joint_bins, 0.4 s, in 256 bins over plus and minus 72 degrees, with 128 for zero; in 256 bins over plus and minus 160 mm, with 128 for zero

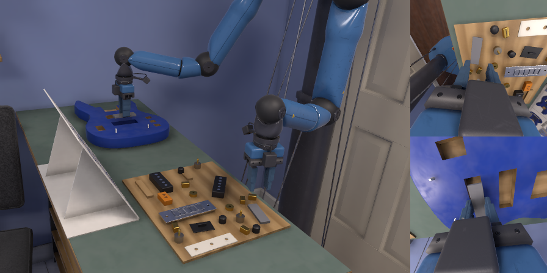R joints 23 21 78 0 -99 -23, 526 -406 92, 0 0 -100, -1 -100 0, 29. L joints 15 -3 112 0 -109 60, 399 304 108, 0 0 -100, 97 -26 0, 39. Torso joints 819. Base. Camera 1053 1020 652, -50 -77 -40, -85 51 7

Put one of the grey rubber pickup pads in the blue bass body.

128 128 128 128 128 128 42 129 128 128 128 128 128 105 128 128 128 128
